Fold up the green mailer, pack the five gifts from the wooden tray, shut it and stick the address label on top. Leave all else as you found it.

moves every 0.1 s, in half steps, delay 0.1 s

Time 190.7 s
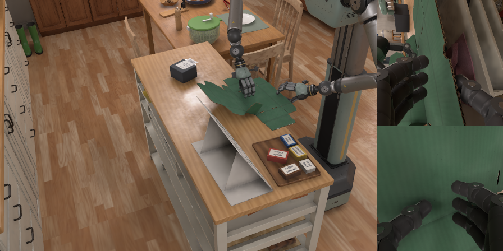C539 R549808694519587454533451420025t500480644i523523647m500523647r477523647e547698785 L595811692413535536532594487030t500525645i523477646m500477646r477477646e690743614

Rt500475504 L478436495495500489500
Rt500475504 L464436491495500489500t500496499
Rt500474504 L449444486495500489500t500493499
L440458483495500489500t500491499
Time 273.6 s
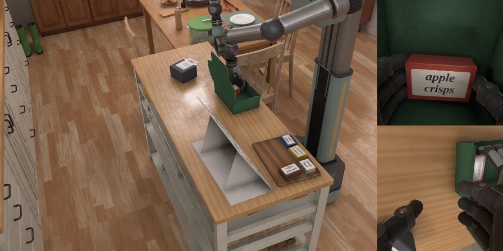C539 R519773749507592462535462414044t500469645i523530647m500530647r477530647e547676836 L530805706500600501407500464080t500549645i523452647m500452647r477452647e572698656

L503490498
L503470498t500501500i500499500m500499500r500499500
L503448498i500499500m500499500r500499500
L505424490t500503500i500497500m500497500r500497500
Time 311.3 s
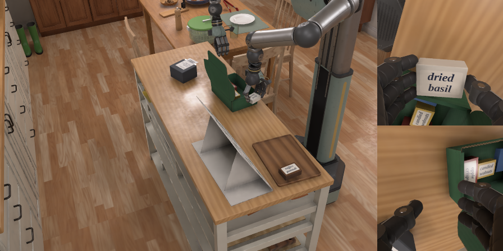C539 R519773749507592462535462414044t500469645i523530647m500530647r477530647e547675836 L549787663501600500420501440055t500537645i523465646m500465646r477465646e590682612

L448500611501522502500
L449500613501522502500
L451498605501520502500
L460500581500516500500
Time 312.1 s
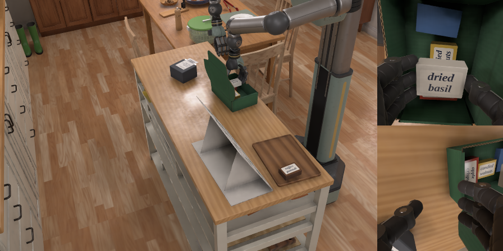C539 R519773749507592462535462414044t500469645i523530647m500530647r477530647e546675836 L533788696501600500409501459055t500537645i523465646m500465646r477465646e573685642

L503498498501500502500
L504500500
L504514502
L502532503
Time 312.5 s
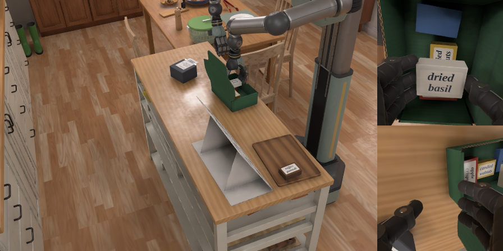C539 R519773749507592462535462414044t500469645i523530647m500530647r477530647e546675836 L533788696500600500409501459055t500537645i523465646m500465646r477465646e573685642

L502548503
L504556502
L504546500
L503528498
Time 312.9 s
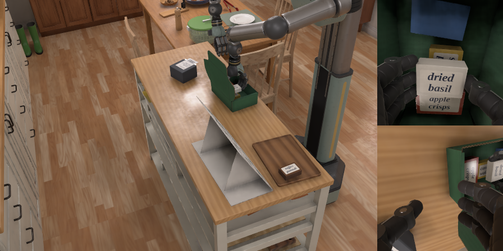C539 R519773749507592462535462414044t500469645i523530647m500530647r477530647e546675836 L533799697501600500409501459055t500537645i523465646m500465646r477465646e573691645

L502510499
hold
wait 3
L503498498
L504498495
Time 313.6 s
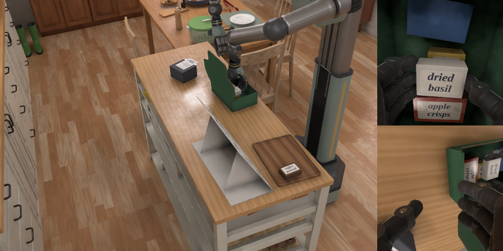C539 R519773749507592462535462414044t500469645i523530647m500530647r477530647e546675836 L533802696500600500409501459055t500537645i523465646m500465646r477465646e573693646

hold
hold
hold
L503500501t500494500i500503500m500504500r500503500
Lt500499500i500501500m500501500r500501500
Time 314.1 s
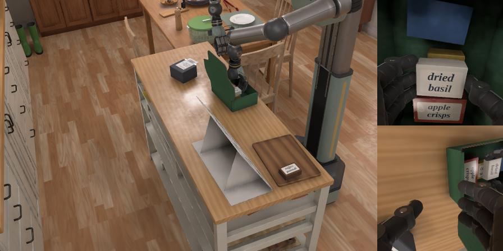C539 R519773749507592462535462414044t500469645i523530647m500530647r477530647e546675836 L533802696500600500409500459055t500537645i523465646m500465646r477465646e573693645

L503498501t500501500i500499500m500499500r500499500
L502492499i500499500r500499500
L502470499t500501500i500498500m500499500r500498500
L504448495m500498500e495464489
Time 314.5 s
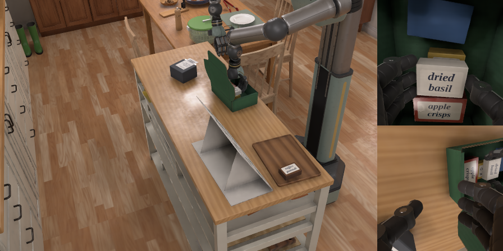C539 R519773749507592462535462414044t500469645i523530647m500530647r477530647e546675836 L533801696500600500409501459058t500539645i523464646m500464647r477464646e573693646

L516432476t500505500i500495500m500494500r500495500
L532430448t500508500i500492500m500491500r500492500
L545452416t500507500m500493500
L555482394t500504500
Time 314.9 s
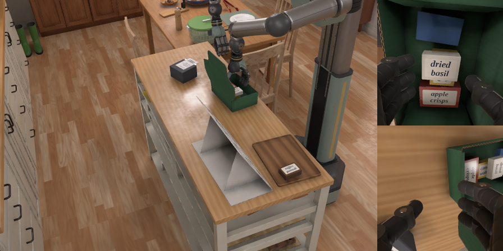C539 R518773749507592462535462414044t500469645i523530647m500530647r477530647e547675836 L536788691500600500409500459066t500543645i523459647m500459647r477459647e575684637

L559494385
L555492387
L553494388e566484420
L552500389e570484427
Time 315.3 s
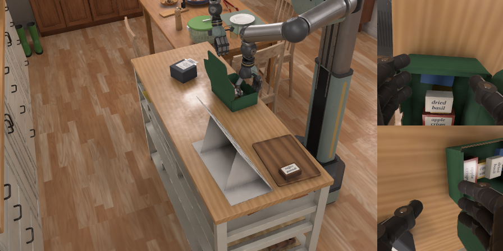C539 R519773748507592462535462414044t500469645i523530647m500530647r477530647e547675836 L549785664500600501409500459073t500546645i523455646m500455647r477455646e592679610

L547502385e573488432
L541504379
L535504373
L529506370
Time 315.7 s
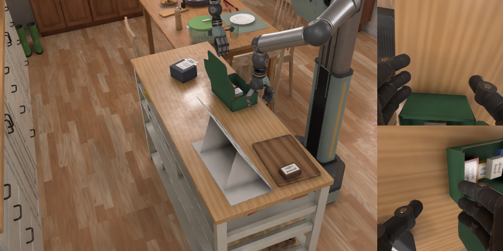C539 R519773749507592462535462414044t500469645i523530647m500530647r477530647e547676836 L558786642500600500409500459073t500546645i523455646m500455647r477455646e606678598

L529508370e564494466
L528506373499502498500e557494475
L529508375e551494480
L532510375
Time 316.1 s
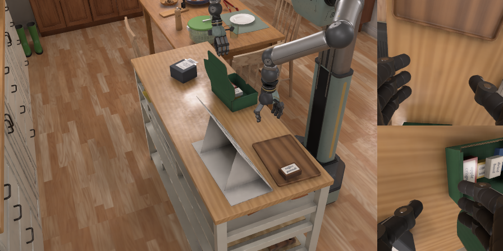C539 R519773748507592463535462414044t500469645i523530647m500530647r477530647e546675836 L564788609501600501408501460073t500546645i523455646m500455647r477455646e625676589

L530508376
L529510379498502501500
L526508377
L524504378
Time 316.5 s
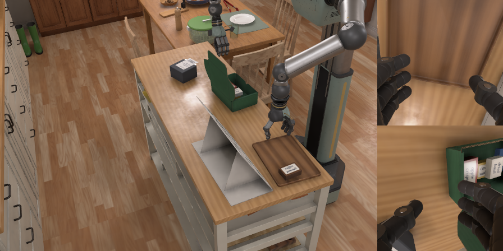C539 R519773748507592462535462414044t500469645i523530647m500530647r477530647e546675836 L570790585501600501408501461073t500546645i523455646m500455647r477455646e631677587

L523502380
L526502386
L522502409498502501500
L517500436
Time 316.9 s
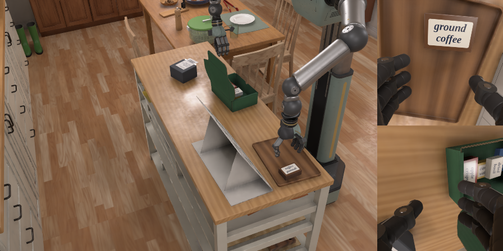C539 R519773748507592462535463414044t500469645i523530647m500530647r477530647e546675836 L575791558501600501408501461073t500546645i523455646m500455647r477455646e631679587

L511498468
hold
hold
hold
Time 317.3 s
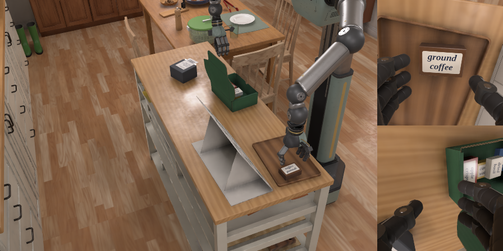C539 R519773748507592463535463414044t500469645i523530647m500530647r477530647e546675836 L577792549501600500407501462073t500546645i523455646m500455647r477455646e629680587

L501496502
hold
L501498502
L500498504
hold
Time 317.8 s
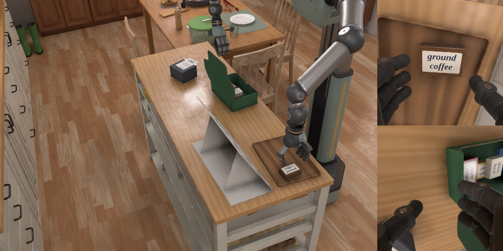C539 R519773748507592463535463414044t500469645i523530647m500530647r477530647e546675836 L577792550501600500408501462073t500546645i523455646m500455647r477455646e629680587

hold
hold
L501518502t500503500i500497500m500497500r500497500
L504540502t500507500i500493500m500493500r500493500
L504552502500498500500t500508500i500492500m500492500r500492500
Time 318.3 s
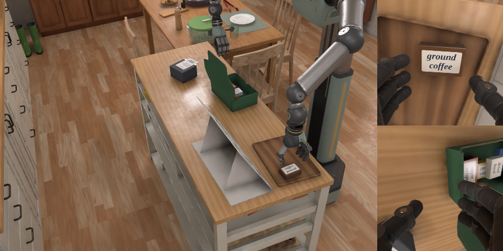C539 R519773748507592462535463414044t500469645i523530647m500530647r477530647e546675836 L577793550501600500408501462074t500547645i523455646m500455647r477455646e629681588

L503552501
L502548503
L501540502m500499500
L501522502
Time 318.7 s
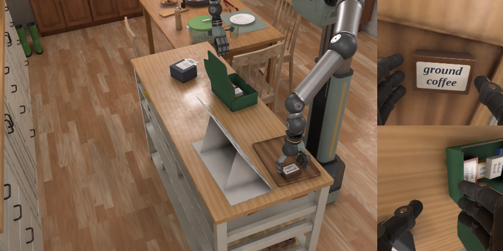C539 R519773748507592463535463414044t500469645i523530647m500530647r477530647e546675836 L577806550501600500408501461089t500554645i523447647m500447647r477447647e623690591

hold
hold
hold
Lt500498500i500502500m500502500r500502500
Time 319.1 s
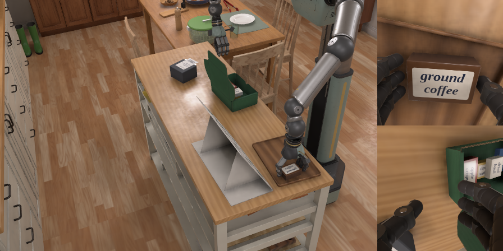C539 R519773748507592462535463414044t500469645i523530647m500530647r477530647e546675836 L577808550501600500408501461089t500554645i523447647m500447647r477447646e623691591

L503500501t500494500i500506500m500505500r500506500
L501498502t500491500i500509500m500508500r500509500
L502496503t500491500i500505500m500505500r500505500
L502494503t500493500i500505500m500505500r500505500
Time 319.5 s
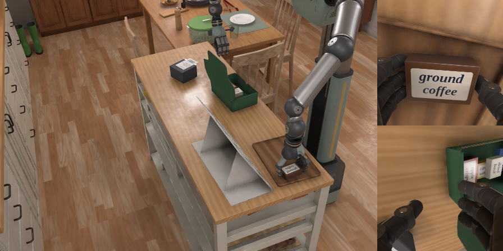C539 R519773748507592463535463414044t500469645i523530647m500530647r477530647e546675836 L577808550501600500408501461079t500549645i523453646m500453647r477453646e623691591

L501490502t500505500i500501500m500501500r500501500
L501468502t500501500i500503500m500503500r500503500
L501448509t500494500i500505500m500504500r500505500
L497436534t500488500i500507500m500506500r500507500
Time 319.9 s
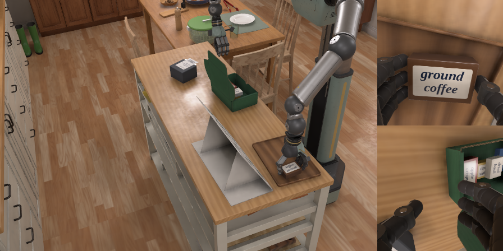C539 R519773748507592463535463414044t500469645i523530647m500530647r477530647e546675836 L577804550501600500408501461079t500551645i523455646m500454647r477454646e624689590

L494436567
L483454599t500487500i500508500m500508500r500508500
L475476621i500508500r500509500
L470486628502498499500t500487499i500508500m500508500
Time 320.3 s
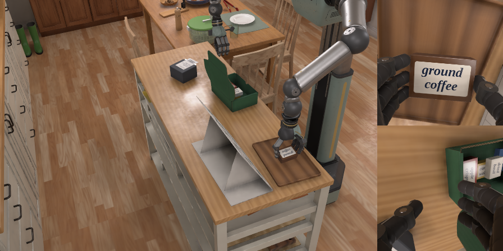C539 R519772748507592462535463414044t500469645i523530647m500530647r477530647e546675836 L574793566500600500408500461075t500549645i523456647m500456647r477456647e633680586

L473488624
L476488622e474498507
L477486620e464494510
L475484628e453500515
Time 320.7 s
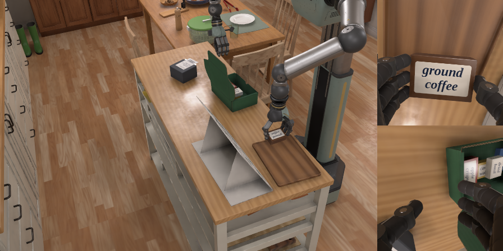C539 R519773748507592463535462414044t500469645i523530647m500530647r477530647e546675836 L567790597501600500408501460075t500549645i523457647m500457647r477457647e629679587

L473484633e444504520
L475486632500498500500e434504526
L479486627e430500531
L478486626
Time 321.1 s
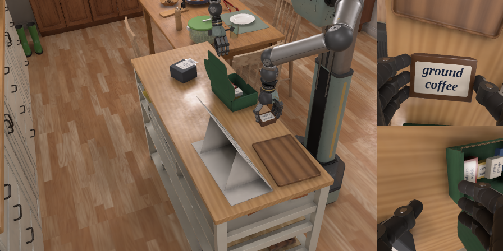C539 R519773748507592462535462414044t500469645i523530647m500530647r477530647e547675836 L562788622501600500409500459075t500549645i523457647m500457647r477457647e620679591

L477486624
L474486623
L470490624
L460496623
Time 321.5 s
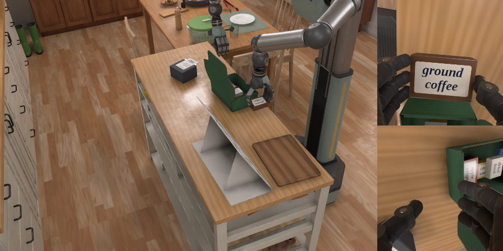C539 R519773748507592462535462414044t500469645i523530647m500530647r477530647e547675836 L556785649501600500409501459075t500549645i523457647m500457647r477457647e603681600

L452500621e415512587
L447504621e420512596
L445504613e429510599
L445504613
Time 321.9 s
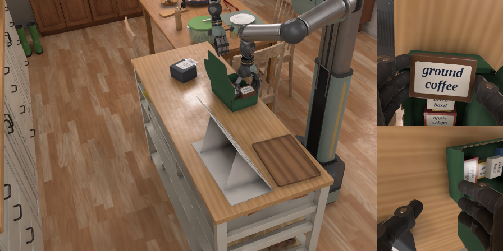C539 R519773749507592462535462414044t500469645i523530647m500530647r477530647e547675836 L543786679501600500409501459075t500549645i523457647m500457647r477457647e581684625

L444504612501500502500
L447504609
L452504606
L462500587
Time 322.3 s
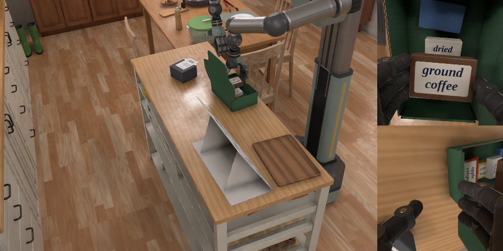C539 R519773749507592462535462414044t500469645i523530647m500530647r477530647e547675836 L531787703501600500409501459075t500549645i523457647m500457647r477457647e571687649

L471498564
L485498530
L497498507
hold
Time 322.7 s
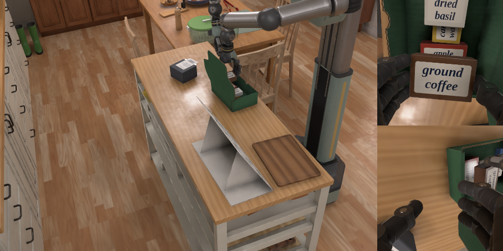C539 R519773749507592462535462414044t500469645i523530647m500530647r477530647e546675836 L526787713501600500409501459075t500549645i523457647m500457647r477457647e569688660

hold
hold
L503498501
L504500500
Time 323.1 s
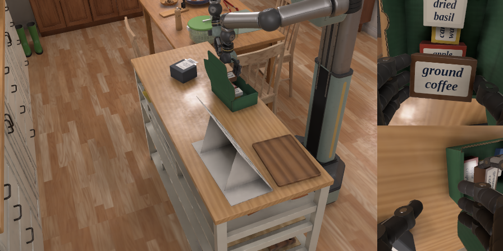C539 R519773749507592462535462414044t500469645i523530647m500530647r477530647e546675836 L526787712501600500409501459075t500549645i523457647m500457647r477457647e569688659

hold
hold
hold
L503514501492498495500
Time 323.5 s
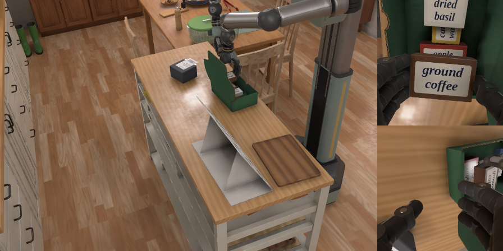C539 R519773749507592462535462414044t500469645i523530647m500530647r477530647e547675836 L526788712501600500409501459075t500549645i523457647m500457647r477457647e569688659

L502530503484498493500e494504579
L501534506484500493500e495502588
L498528504486500497500
L502526499492500498500
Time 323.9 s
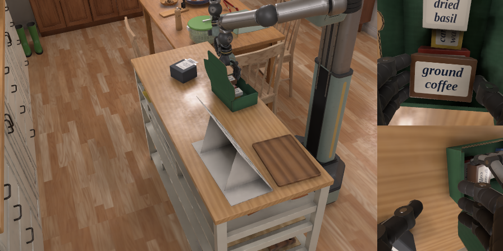C539 R519773749507592462535462414044t500469645i523530647m500530647r477530647e546675836 L526794713505599491409501459075t500549645i523457647m500457647r477457647e568689671

L507520496
L506510494
hold
hold
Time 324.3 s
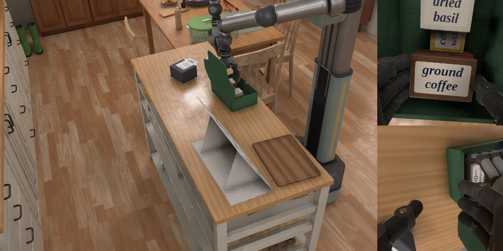C539 R519773748507592462535462414044t500469645i523530647m500530647r477530647e546675836 L526798713506599488409501459075t500549645i523457647m500457647r477457647e569692677

hold
L503500501t500490500i500505500m500505500r500505500
L503504501t500497500i500502500m500502500r500502500
Lt500501500i500499500m500499500r500499500
